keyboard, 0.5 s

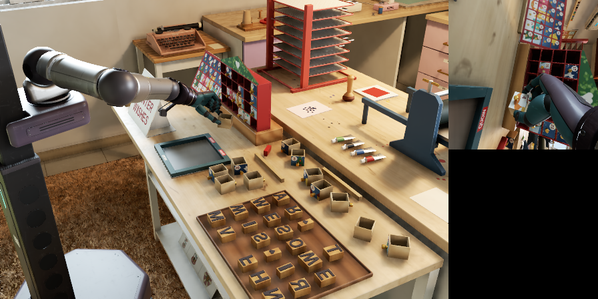R -37 709 1510, 73 66 -17, 23 1 97, 25, tips 15 18 124, 15 73 125, 6 45 63, -10 42 56, -22 42 51. Base. Camera 788, -1 49 87, 100 3 0

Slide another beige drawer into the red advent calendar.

> a17 r11 w26 q19 x15
